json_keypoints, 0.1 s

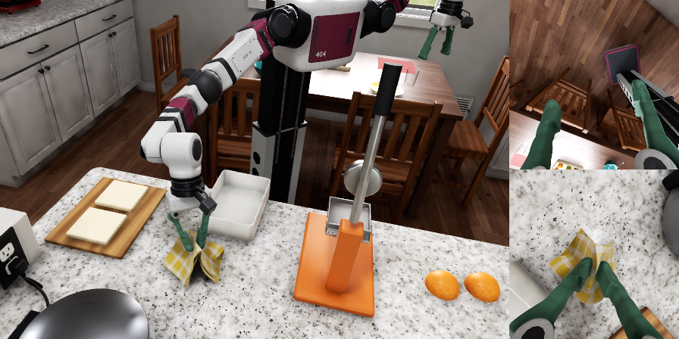R 431 -618 82, 31 -6 -95, -18 -98 1, 6. L 270 288 330, 0 0 -100, 0 -100 0, 100. Camera 967 -840 694, -67 46 -58, 53 85 6
{"right": {"points": [394.1, -610.9, 195.9, 433.5, -605.4, 81.9, 428.9, -631.4, 82.1]}, "left": {"points": [269.8, 287.8, 449.9, 270.1, 227.9, 329.8, 270.0, 347.9, 329.9]}}

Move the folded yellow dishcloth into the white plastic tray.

{"right": {"points": [394.5, -610.8, 199.8, 433.8, -606.0, 85.8, 429.4, -630.6, 86.0]}, "left": {"points": [270.7, 287.3, 453.3, 270.8, 227.3, 333.3, 270.7, 347.3, 333.4]}}
